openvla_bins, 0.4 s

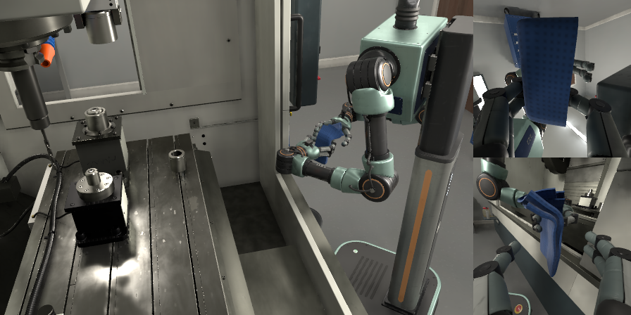R 365 -79 1670, -53 50 -69, -84 -41 35, 101, tips 0 -59 146, 12 59 147, -12 59 147. L 332 -61 1612, 69 -32 65, -70 -50 51, 22, tips 0 11 140, 12 -29 145, -12 -28 146. Camera 1693, -5 -85 -53

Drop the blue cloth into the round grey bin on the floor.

122 134 120 128 128 128 167 128 134 128 128 121 128 128 121 128 128 128 128 128 128 128 15 128 128 128 128 128 128 128 128 128
